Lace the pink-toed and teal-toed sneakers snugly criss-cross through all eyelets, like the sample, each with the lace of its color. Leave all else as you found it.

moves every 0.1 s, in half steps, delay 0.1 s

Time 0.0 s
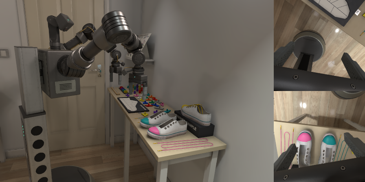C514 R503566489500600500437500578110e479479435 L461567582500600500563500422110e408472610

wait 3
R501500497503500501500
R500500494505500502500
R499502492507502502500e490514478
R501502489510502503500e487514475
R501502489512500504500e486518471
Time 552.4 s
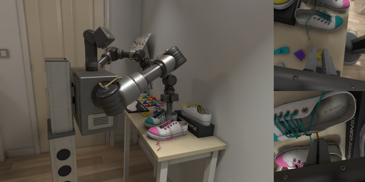C514 R558601516506598484593500536003e546510470 L529572566519581444405500468013e451512615

R498506505527500510500 L501500497
R499506503536500513500 L506504487
R499506503539500516500 L514512474504500501500
R499504503539500516500 L528524457508500504500e543492477
R498504505539500516500 L539534440510500505500e564490464
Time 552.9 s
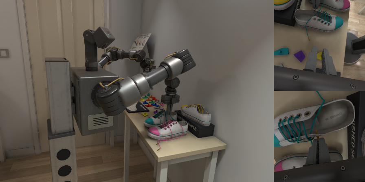C514 R557602518498600505593500536003e556513456 L530573564519581445405500468013e452513614

R499502503539500514500 L550542424515498506500
R497502503539500514509 L555546414516498503500
R497502503537500515500 L556546409516496503500
R497502503537500515500 L554548412514496504500
R497502503537500517500 L552544417514496504500
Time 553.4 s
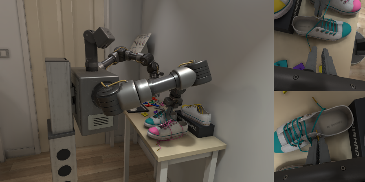C514 R557603519487592536593500535003e567523433 L542583546516588454406500467013e471512603

R499502503537500515500 L547540427512498504500e574502426
R498500501524500509500 L534528444510498503500
L520518466
L508508487502500499500
R498500505500500500500 L502502499
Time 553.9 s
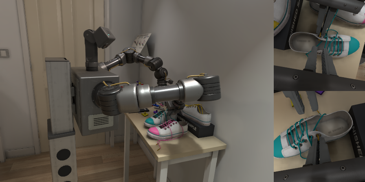C514 R557603519479580556594500535003e571534419 L552591530513592463406499465013e488513587

R499500503
hold
hold
hold
hold
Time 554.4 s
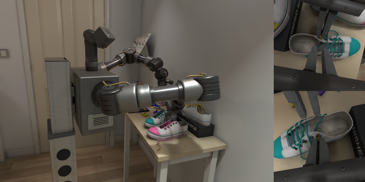C514 R556603519479580556594500535003e571534419 L552592530514592463406500465013e488513587

hold
hold
L502522495502496499500
L507542489502492499500
L507554483
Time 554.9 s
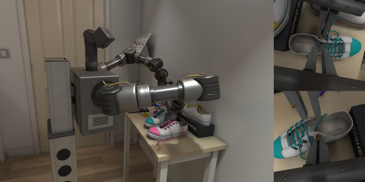C514 R556603519479580556594500535003e571534419 L552594529514592464407500464013e488514587

L507546483
L504534486
L504522492
L501512496
L501506497
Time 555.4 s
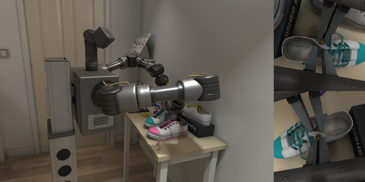C514 R556603519479580556594500535003e571534419 L554603526515592464408500462013e492520585

hold
L500500500
hold
L500500500500500500488
L500500500
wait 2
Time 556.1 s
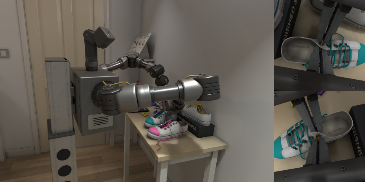C514 R556603519479580556594500535003e571534419 L554604526515592464408500462003e493521585

hold
hold
R500500500500500500510 L500500500500500500509
R500500500500500500509
hold
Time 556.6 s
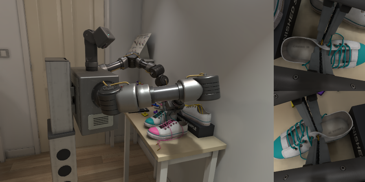C514 R556603520479580556594500535003e571534419 L554604526515592464408500462003e493521585

hold
hold
hold
R501494496
R501488491
